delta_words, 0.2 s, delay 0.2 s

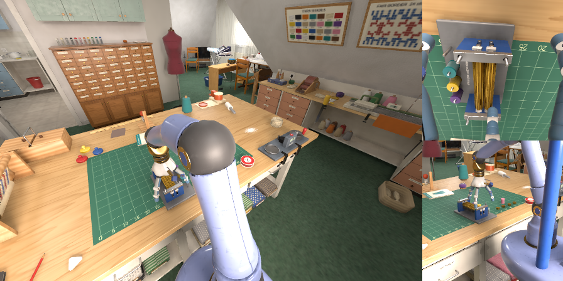R -188 558 436, 0 100 0, -99 0 -15, 142, tips 0 -82 147, 71 41 146, -71 41 146. Camera 690, 0 60 80, 100 0 0

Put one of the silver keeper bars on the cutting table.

R left 3 down 1 near 3 ccw 16t500500500i500500500m500500500
